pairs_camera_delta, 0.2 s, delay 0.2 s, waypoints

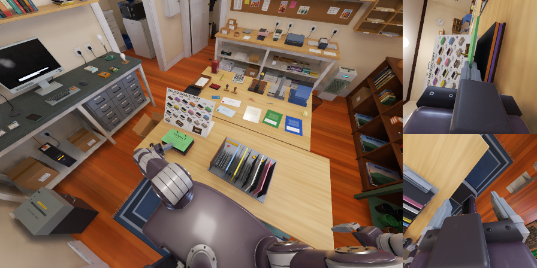R 522 390 469, 1 59 81, 39 74 -55, 94. L -220 82 1003, 87 -36 34, -2 66 75, 5. Base. Head 33 54. Camera 915, 0 -59 -81

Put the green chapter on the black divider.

R: position x=+0 y=+0 z=+0 rotation rx=+0.1 ry=-0.3 rz=-0.1 | L: position x=+0 y=+6 z=+8 rotation rx=-2.3 ry=-1.2 rz=+0.9 grip=+11 | base forward=+0 left=+0 turn_left=+0.0
